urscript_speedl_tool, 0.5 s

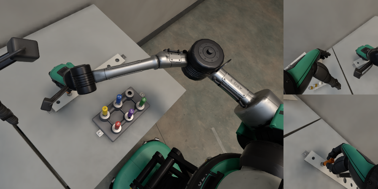R -161 580 253, -1 100 1, -77 -2 64, 9, tips 15 35 124, 23 57 125, 6 61 125, -10 41 57, -21 41 51. L -223 348 115, 0 100 0, 74 0 -67, 96, tips 15 12 123, 21 -106 124, 4 -106 125, -13 -107 122, -28 -104 102. Camera 664, 19 90 39, 98 -20 0

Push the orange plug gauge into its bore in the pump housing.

speedl(in_tool([-0.004, 0.001, -0.092, 0.00, 0.00, 0.00]), a=5) # right
rq_move(255) # right
set_thumb([0.000, 0.009, -0.006]) # right
set_index([0.001, 0.000, -0.002]) # right
set_middle([0.000, -0.003, -0.002]) # right
set_ring([0.000, 0.000, 0.000]) # right
set_little([-0.001, 0.002, 0.000]) # right
speedl(in_tool([0.000, 0.000, 0.000, 0.00, 0.00, 0.00]), a=5) # left
rq_move(0) # left
set_thumb([0.000, 0.000, 0.000]) # left
set_index([0.000, 0.000, 0.000]) # left
set_middle([0.000, 0.000, 0.000]) # left
set_ring([0.000, 0.000, 0.000]) # left
set_little([0.000, 0.000, 0.000]) # left
